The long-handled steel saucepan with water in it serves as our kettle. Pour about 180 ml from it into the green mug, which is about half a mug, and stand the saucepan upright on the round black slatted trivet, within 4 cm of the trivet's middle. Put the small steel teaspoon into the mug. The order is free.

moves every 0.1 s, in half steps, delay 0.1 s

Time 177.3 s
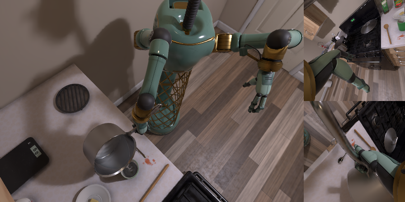C564 R489670304448580530537553424000t552583565i517528557m503533559e513604358 L593631317500600500500500600081t513510603i518411604m503411605e633612372

R482500521471500481500e471476516
R482496521471500481500e464478517
R483494519473500482500e459482514
R488494517475500482500e458488512
R492492512478500486500e460492511 L501500503
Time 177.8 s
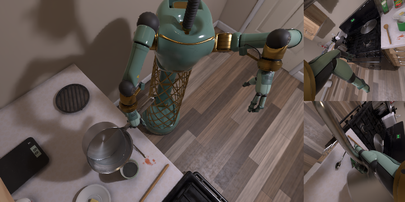C564 R485671307468594513546527415000t552583565i517528556m503533558e503596365 L592631318500600500500500600081t513510603i518411604m503411605e633612372

R496492509482500492500e472496505
Re491502496
hold
hold
hold
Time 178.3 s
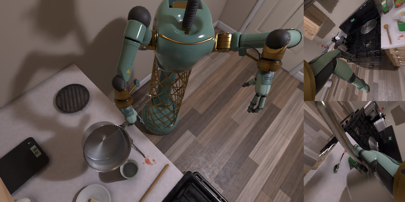C564 R484671308476597506548517414000t552583565i517528556m503533558e496594368 L592631317500600500500500600081t513510603i518411604m503411605e633612372

hold
hold
R497492503
hold
hold
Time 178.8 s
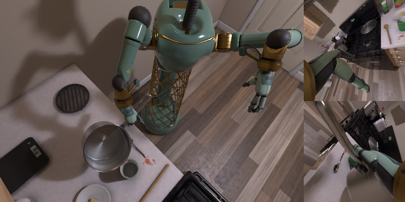C564 R484671308476597506548517414000t552583565i517528556m503533558e496594368 L592631317500600500500500600081t513510603i518411604m503411605e633612372

hold
hold
R499492502495496506500
R490492502495492506500
R481492503497486507500
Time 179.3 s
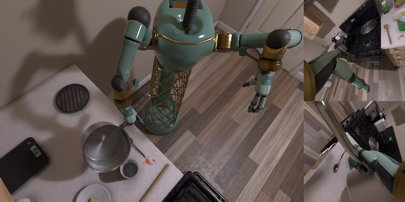C564 R483671308475597505550517415000t552583565i517528556m503533558e495594368 L592631317500600500500500600081t513510603i518411604m503411605e633612372

R473490501499480508500e490516478
R467488501500474511500e494520473
R467488501500472511500e491520472
R469488497500474511500
R470490493497474512500
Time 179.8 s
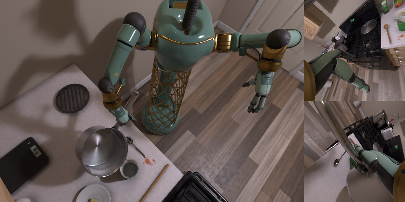C564 R473670307470595504567524430000t552583565i517528556m503533558e491597364 L592631317500600500500500600081t513510603i518411604m503411605e633612372

R474490490497474512500e487524466
R474490489497474512500
R478490486496474514500
R481490485496476514500e489532465
R484492486495478511500e491532465
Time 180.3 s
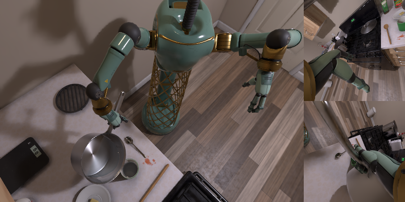C564 R466669303463593499579531448000t552583565i517528556m503533558e488601359 L592631317500600500500500600081t513510603i518411604m503411605e633612372

R488492488495480511500e491526472
R493492490494486513500e496520474
R501494494494488513500e502516477
R504494495492490512500
R504494495492492512500
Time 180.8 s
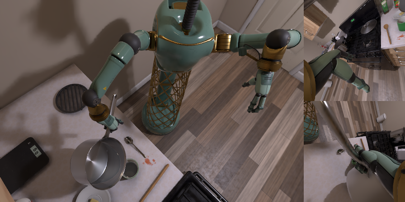C564 R463669299456590495584539462000t552583565i517528556m503533558e489607354 L592631317500600500500500600081t513510603i518411604m503411605e633613372

R505494498492494508500
R504494500492496503500
hold
hold
hold
